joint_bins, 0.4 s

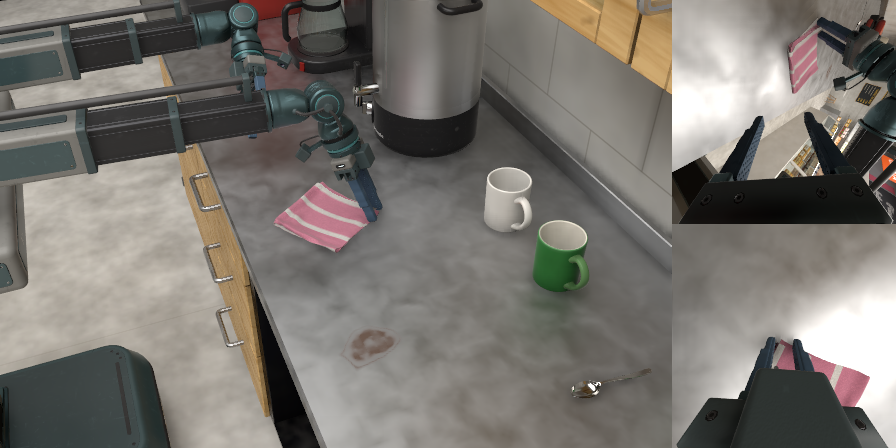R joints 6 128 128 -12 -71 35, 773 -293 17, 29 -23 -93, -62 -78 0, 26. L joints -2 106 100 56 -96 -161, 622 -48 104, -14 -82 -56, 29 -58 76, 59. Torso joints 628. Camera 352 -1346 890, 24 74 -62, 94 -34 -4

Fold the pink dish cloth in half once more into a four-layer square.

127 129 129 126 127 130 91 128 128 128 128 128 128 188 128
